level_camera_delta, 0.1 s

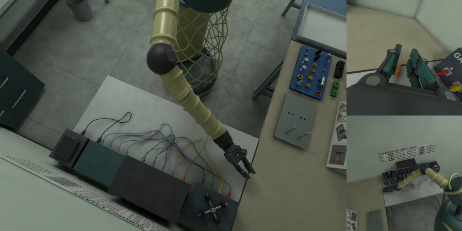R 396 1096 78, 61 36 -71, -76 0 -66, 25. Base. Camera 1175, 2 95 32, 100 -2 0

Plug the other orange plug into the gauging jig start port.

R499513501500500500500 B500500500
